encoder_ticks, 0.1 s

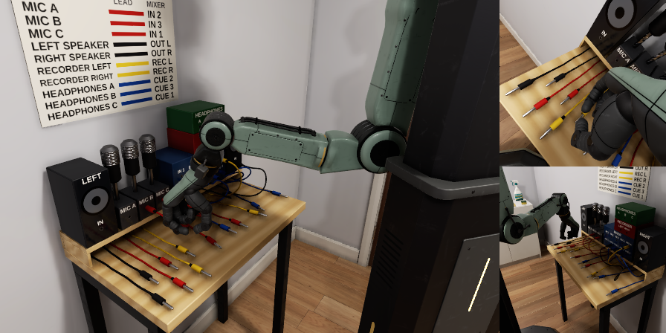R joints -73 -1 102 -3 -79 16, 189 418 88, -18 -21 -96, 50 82 -27, 4, tips 23 39 128, 24 73 130, 8 52 90, -14 48 80. Torso joints 789. Base. Camera -464 469 539, 88 -25 -39, -27 -96 2
1212,2032,3208,2010,1144,2232,4,23,39,128,24,73,130,8,52,90,-14,48,80,789,0,0,2048

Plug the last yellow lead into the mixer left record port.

1237,2018,3195,2085,1217,2017,5,23,39,128,24,73,130,8,52,89,-14,48,79,789,0,0,2048
